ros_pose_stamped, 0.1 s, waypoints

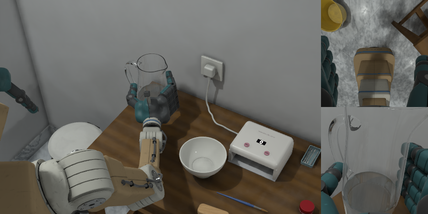R 751 -515 102, 97 -23 0, -23 -97 10, 105, tips 0 -70 180, 43 61 183, 14 61 183, -14 61 183, -43 61 183. L 620 -9 229, -1 0 -100, 0 -100 0, 156, tips 0 97 180, 43 -93 183, 14 -93 183, -14 -93 183, -43 -93 183. Camera -649 -286 1388, 70 -13 -70, -22 -98 -4
right_pose: {position: {x: 0.7508, y: -0.5149, z: 0.1015}, orientation: {x: 0.705, y: -0.046, z: 0.697, w: 0.117}}
right_gripper: {position: 0.1053}
right_thumb: {thumb_x: 0.0000, thumb_y: -0.0701, thumb_z: 0.1804}
right_index: {index_x: 0.0427, index_y: 0.0610, index_z: 0.1832}
right_middle: {middle_x: 0.0142, middle_y: 0.0610, middle_z: 0.1832}
right_ring: {ring_x: -0.0142, ring_y: 0.0610, ring_z: 0.1832}
right_little: {little_x: -0.0427, little_y: 0.0610, little_z: 0.1832}
left_pose: {position: {x: 0.6201, y: -0.0094, z: 0.2287}, orientation: {x: -1.000, y: -0.001, z: 0.007, w: 0.000}}
left_gripper: {position: 0.1564}
left_thumb: {thumb_x: 0.0000, thumb_y: 0.0966, thumb_z: 0.1802}
left_index: {index_x: 0.0427, index_y: -0.0934, index_z: 0.1834}
left_middle: {middle_x: 0.0142, middle_y: -0.0934, middle_z: 0.1834}
left_ring: {ring_x: -0.0142, ring_y: -0.0934, ring_z: 0.1834}
left_little: {little_x: -0.0427, little_y: -0.0934, little_z: 0.1834}

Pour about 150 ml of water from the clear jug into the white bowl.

right_pose: {position: {x: 0.7502, y: -0.5148, z: 0.1010}, orientation: {x: 0.706, y: -0.045, z: 0.699, w: 0.109}}
right_gripper: {position: 0.0903}
right_thumb: {thumb_x: 0.0000, thumb_y: -0.0451, thumb_z: 0.1805}
right_index: {index_x: 0.0427, index_y: 0.0490, index_z: 0.1832}
right_middle: {middle_x: 0.0142, middle_y: 0.0490, middle_z: 0.1832}
right_ring: {ring_x: -0.0142, ring_y: 0.0490, ring_z: 0.1832}
right_little: {little_x: -0.0427, little_y: 0.0490, little_z: 0.1832}
left_pose: {position: {x: 0.6201, y: -0.0090, z: 0.2295}, orientation: {x: -1.000, y: -0.001, z: 0.001, w: 0.001}}
